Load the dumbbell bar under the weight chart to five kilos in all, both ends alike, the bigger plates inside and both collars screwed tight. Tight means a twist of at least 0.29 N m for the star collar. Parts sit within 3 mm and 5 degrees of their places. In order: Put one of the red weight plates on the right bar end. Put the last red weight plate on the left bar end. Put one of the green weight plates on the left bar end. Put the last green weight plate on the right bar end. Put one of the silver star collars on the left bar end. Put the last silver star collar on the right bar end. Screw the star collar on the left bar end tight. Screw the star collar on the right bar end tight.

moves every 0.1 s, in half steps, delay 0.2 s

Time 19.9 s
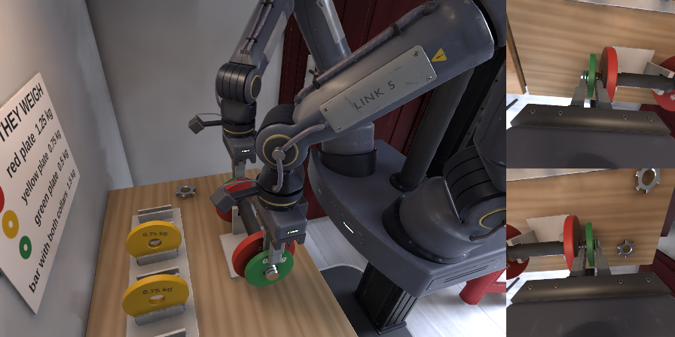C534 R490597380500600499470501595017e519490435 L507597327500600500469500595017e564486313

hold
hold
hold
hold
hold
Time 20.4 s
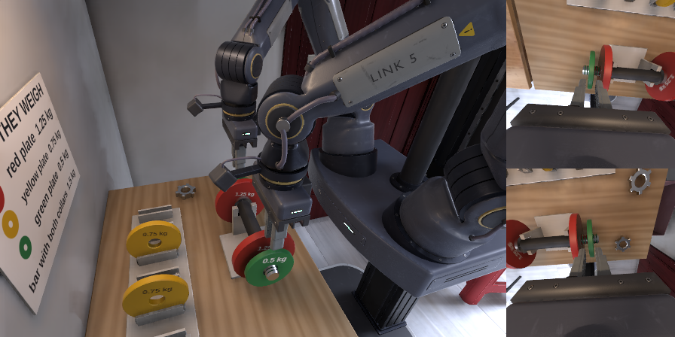C534 R490589380500600499470501595017e523488438 L507589327500600500469500595017e569485313

R478494512500486500540 L498498537500480500540
R451488525500472500540 L491498574500458500540
R429486536500462500540 L486496604500444500540
R422484540500456500540 L486496611499438502540
R418482538499454502540 L485496614499434502540
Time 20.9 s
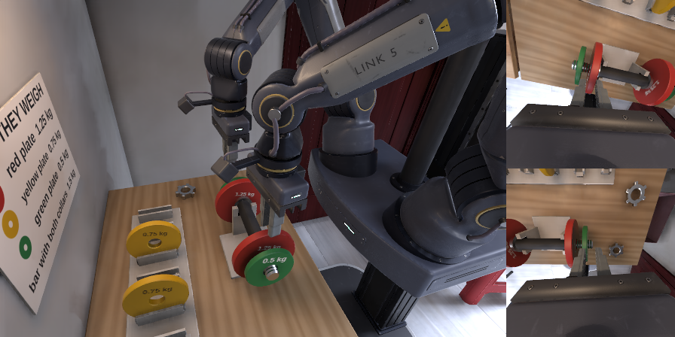C534 R483588383501600500458501591017e521489439 L505589337500600500452500588017e567485316

R418482538499454502538 L487496617502432501540
R420482539501454502500 L485496616502432501527
R425484536502458501500 L485496614502432501500
R437486530500464500500 L487496615502434501500
R451488525499472502500 L487496615502434501500
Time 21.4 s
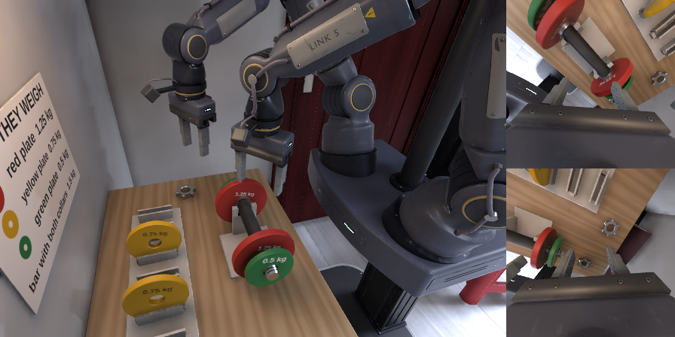C534 R462583393500600500426500567062e515494443 L501588366500600500411500546076e559485334

R471492514499482502500 L487498617500432500500
L486502611500432500500e483528585
L488514605501428502500e484534583
L489532595501428502500
L492564571502454501500
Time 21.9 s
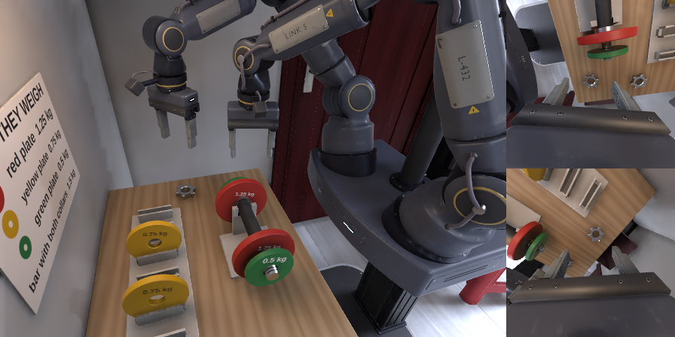C534 R453582397500600499415501553076e510498444 L497588396500600500401500488076e554490356

L494590548502482501500
L498604522
L500606506
L502592499
L502574499
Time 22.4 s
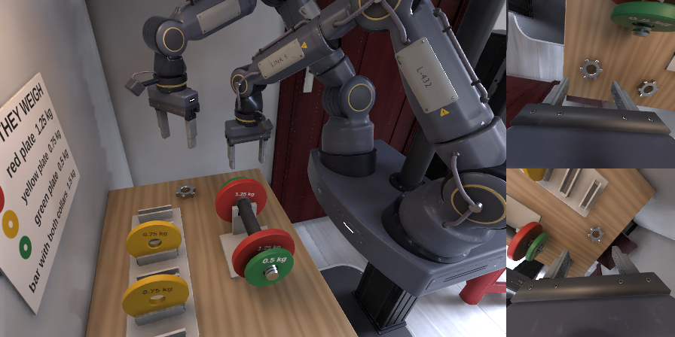C534 R453582397500600500415500553076e510498444 L495608410500600500408500461076e548502373

L502538499
L503512497
L502500499
hold
hold
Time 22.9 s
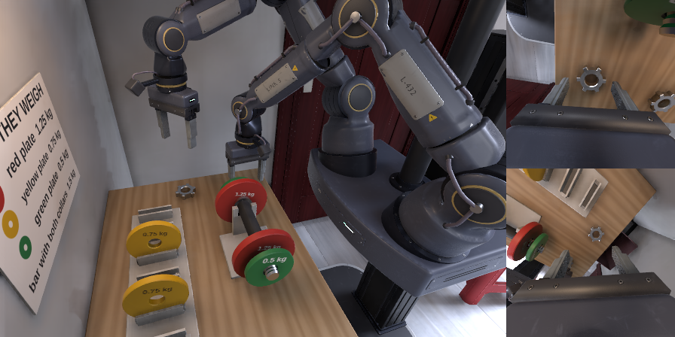C534 R453582397500600500415500553076e510498444 L495621410500600500408500462076e543509377

hold
R503498497
L501498496
R503498497
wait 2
L502508499500496500500
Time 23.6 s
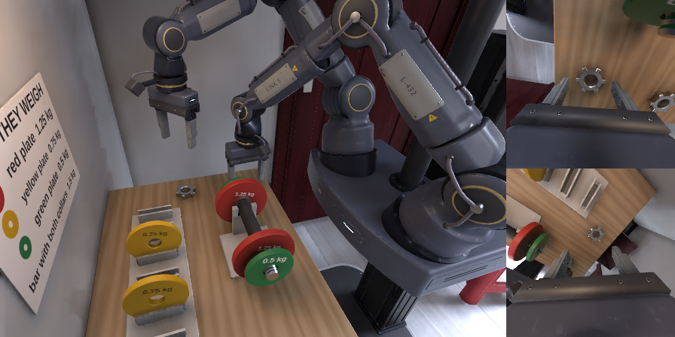C534 R453582397500600500415500553076e510498444 L495621409500600500408500462076e543509377

L501518498500494500500
L501524498
L501522498500498500500
L502516499
L502510499
hold
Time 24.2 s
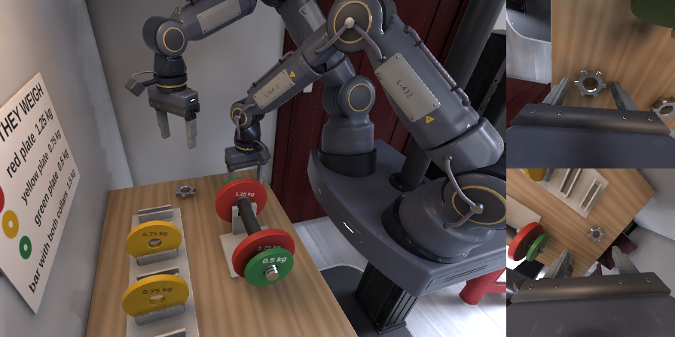C534 R453582397500600500415500553076e510498444 L494626409500600500409500459076e541512378

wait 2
L502498499500500500460
L502498499500500500460
L502498499499500502460
hold
L502498501500500500460
